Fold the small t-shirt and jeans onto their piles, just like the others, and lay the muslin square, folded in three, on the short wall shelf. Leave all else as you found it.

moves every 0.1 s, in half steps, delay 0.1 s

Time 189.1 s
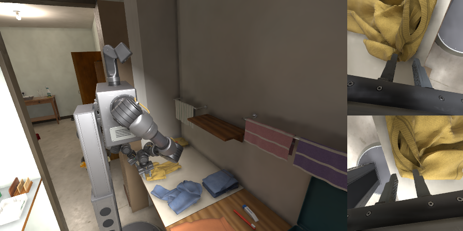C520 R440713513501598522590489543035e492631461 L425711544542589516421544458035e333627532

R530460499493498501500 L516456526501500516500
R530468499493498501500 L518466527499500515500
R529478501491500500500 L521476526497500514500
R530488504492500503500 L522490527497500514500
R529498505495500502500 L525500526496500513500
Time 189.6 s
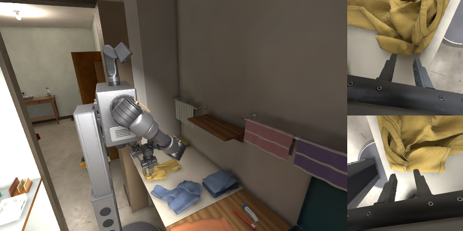C520 R447705512500599516589493544035e496628463 L429702550530594515416534458035e340633532

R534504504495500502500 L530508529493500514500
R533506505495500502500e518484504 L536510531493500514500
R535506506495500502500 L541512534492500516500
R535508506496498503500 L542514532492500516500
R533510505496500503500 L541514529492500516500
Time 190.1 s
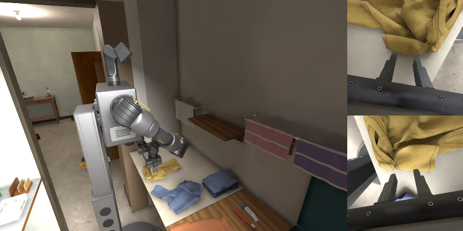C520 R455706514498599511589497545035e500624463 L437704558518598510413521456035e356642528

R534510504496500503500 L540512531493500514500
R530508506 L537512529493500514500
R528506507497500501500 L533512528494500513500
R520506505497500501500 L526510524496500509500
R514504503 L519506516496500507500
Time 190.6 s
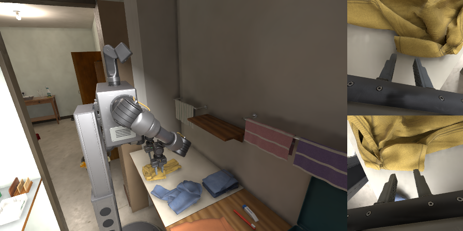C520 R463708515496600508589500545035e503623462 L446708565507600504411508456035e374649529

R509502500 L510502507
hold
hold
hold
R500508500 L496508496499500502500
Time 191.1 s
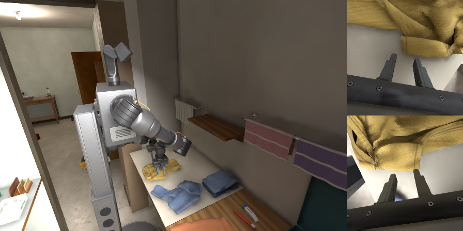C520 R465708515496600508589500545035e503622462 L448708567504600502411505455035e376650530

R500516500 L492516489498500504500
R501524498 L487524480497500505500
R501528498 L486528479497498505500
R503530499498500499500 L487530480
R502530501 L489530486498500504500
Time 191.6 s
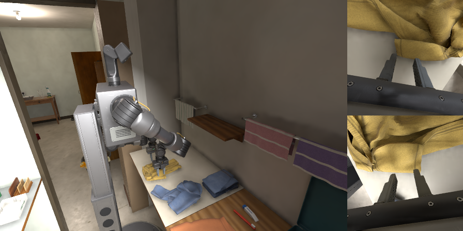C520 R465713515496600508589500545035e501624462 L446713563501600501411501455035e375649531

R499526502 L496528491
R500524500 L499526497
R500522500 L503522499
R502520501 L500520500
R500516500 L499516502
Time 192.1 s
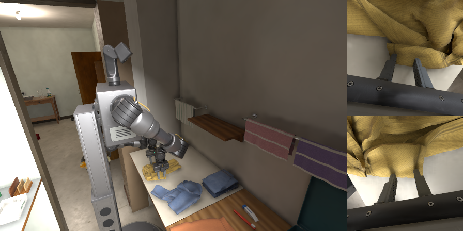C520 R465720515496600507589500545035e498626462 L445719562500600500411500455035e376650531

R500510500 L497512501
R500506500
R500504500
hold
R500504500499500502497 L499504502500500500497
hold
